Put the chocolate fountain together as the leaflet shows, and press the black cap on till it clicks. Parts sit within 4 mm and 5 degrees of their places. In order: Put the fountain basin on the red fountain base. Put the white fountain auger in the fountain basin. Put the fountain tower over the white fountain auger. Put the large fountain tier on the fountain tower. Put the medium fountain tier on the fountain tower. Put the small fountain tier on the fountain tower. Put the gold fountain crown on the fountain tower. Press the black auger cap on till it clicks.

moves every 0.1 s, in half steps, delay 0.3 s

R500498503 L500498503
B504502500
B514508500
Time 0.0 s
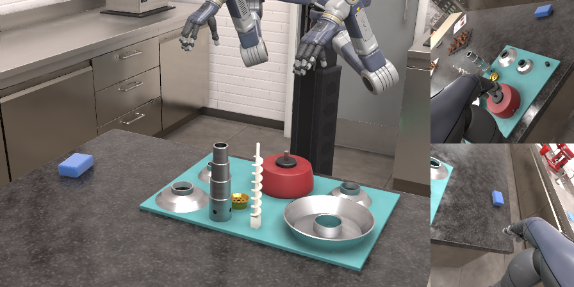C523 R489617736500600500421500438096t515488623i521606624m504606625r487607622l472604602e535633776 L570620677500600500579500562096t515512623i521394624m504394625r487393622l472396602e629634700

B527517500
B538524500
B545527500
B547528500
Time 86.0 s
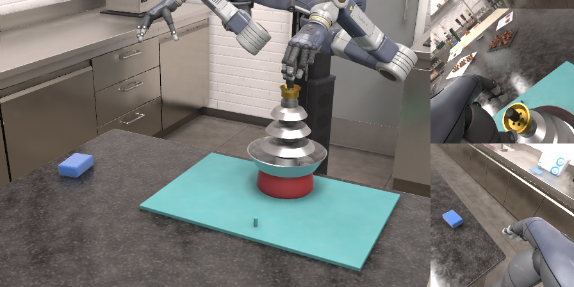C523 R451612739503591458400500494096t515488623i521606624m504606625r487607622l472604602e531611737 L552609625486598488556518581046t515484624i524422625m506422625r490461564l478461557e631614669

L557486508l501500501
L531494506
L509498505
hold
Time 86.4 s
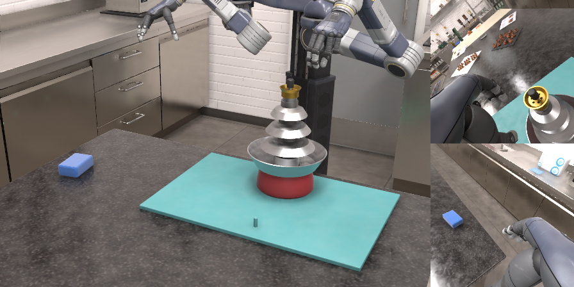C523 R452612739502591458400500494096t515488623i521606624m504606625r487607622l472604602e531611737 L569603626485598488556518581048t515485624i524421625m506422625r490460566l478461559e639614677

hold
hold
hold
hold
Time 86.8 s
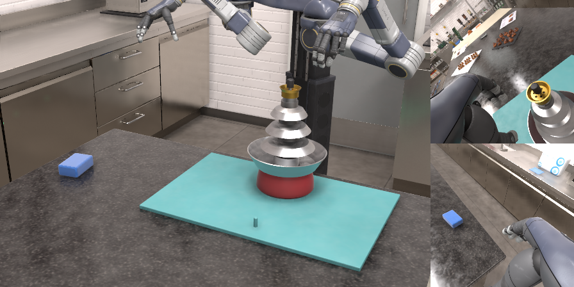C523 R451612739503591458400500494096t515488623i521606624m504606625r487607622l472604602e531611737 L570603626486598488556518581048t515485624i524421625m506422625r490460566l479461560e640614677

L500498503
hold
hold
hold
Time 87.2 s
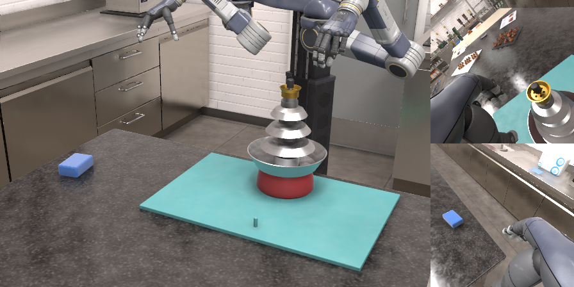C523 R452612739503591458400500494096t515488623i521606624m504606625r487607622l472604602e531611737 L570603626486598488556518581048t515485624i524421625m506422625r490460566l479461560e640614677

hold
hold
hold
hold
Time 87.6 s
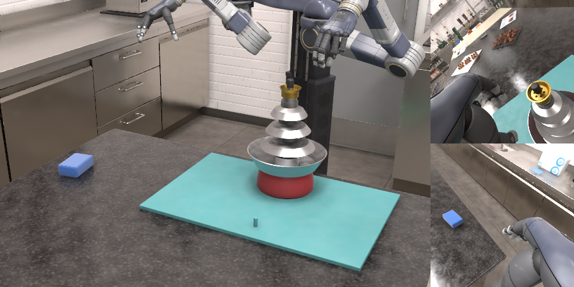C523 R451612739503591458400500494096t515488623i521606624m504606625r487607622l472604602e531611737 L570603626486598488556518581048t515485624i524421625m506422625r490460566l479461560e640614677

done
